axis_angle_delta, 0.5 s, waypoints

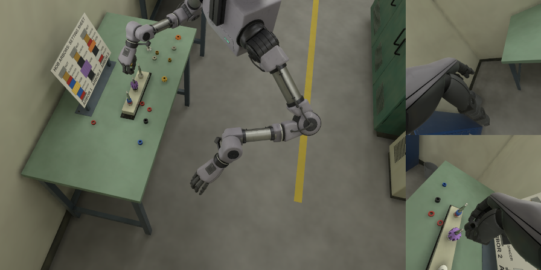R 400 -333 217, 0 0 -100, 86 51 0, 18, tips 15 29 124, 22 62 125, 5 62 125, -12 43 55, -28 40 51. L 408 432 305, 0 0 -100, -100 0 0, 96, tips 15 12 123, 26 -105 124, 5 -106 125, -16 -106 122, -40 -102 103. Base. Camera 750 894 1677, -28 -41 -87, -85 52 3

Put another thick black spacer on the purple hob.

right position: 0.2 0.3 -1.2; gripper: 0.3; thumb: 0.2 1.6 -0.5; index: -0.1 -0.9 -0.3; middle: 0.0 -0.8 -0.3; ring: 0.0 0.0 0.0; little: 0.0 0.0 0.0
left position: 0.0 0.0 0.0
base: 0.0 0.0 0.0
